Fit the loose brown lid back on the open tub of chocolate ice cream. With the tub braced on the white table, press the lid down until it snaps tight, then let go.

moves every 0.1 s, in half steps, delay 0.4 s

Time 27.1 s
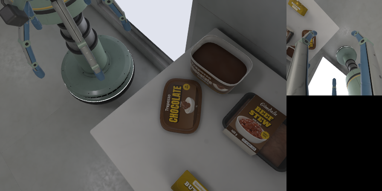C567 R459590317500600500448500586183t500400692i595469692m559581692r441581692l405469692e428488352

hold
R500506500
R500520500e500520500
R500536500e500536500
R500546500e500544500
R500544500e502540499
R500538500e500536500
R500532500e498532501
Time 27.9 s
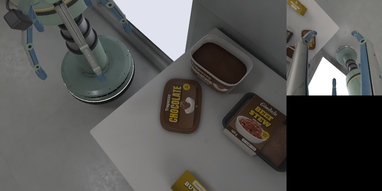C567 R459593317500600500448500586183t500400692i595469692m559581692r441581692l405469692e428489351

R500520500e498526504
R500506500
hold
hold
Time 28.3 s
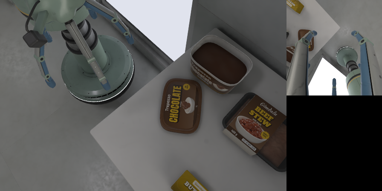C567 R459602317500600500448500586183t500400692i595469692m559581692r441581692l405469692e428498351

hold
hold
R499502498
R497504495498500501500
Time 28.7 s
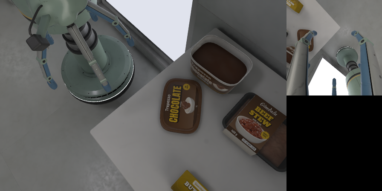C567 R459603317500600500448500586183t500400692i595469692m559581692r441581692l405469692e427501352

R494506485493500504500
R491508475491500508500
R487512468487498510500
R484516461482498513500
R484516452480496514500
